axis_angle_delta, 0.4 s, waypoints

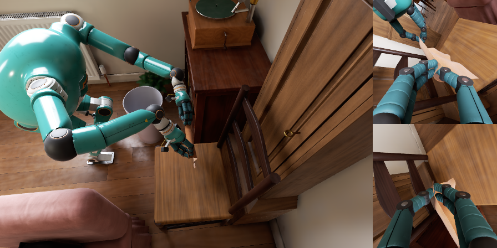R 651 -442 713, 50 -33 -80, -72 35 -60, 0, tips 0 -9 147, 12 4 147, -12 7 148. L 658 -281 705, 11 -91 -41, -40 34 -85, 0, tips 0 7 146, 12 -3 146, -12 -4 148. Camera 601 -812 1502, 6 55 -84, 100 -10 0

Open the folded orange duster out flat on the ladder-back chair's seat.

right position: 1.9 -0.9 -1.6; rotation: -0.56 -0.65 -0.52 9.5; thumb: 0.0 2.8 -1.6; index: 0.0 -2.0 -1.1; middle: 0.0 -2.3 -1.3
left position: 1.8 -0.7 -2.1; rotation: 0.17 0.35 0.92 5.9; gripper: 0.0; thumb: 0.0 -2.6 -1.5; index: 0.0 1.8 -1.0; middle: 0.0 2.3 -1.3
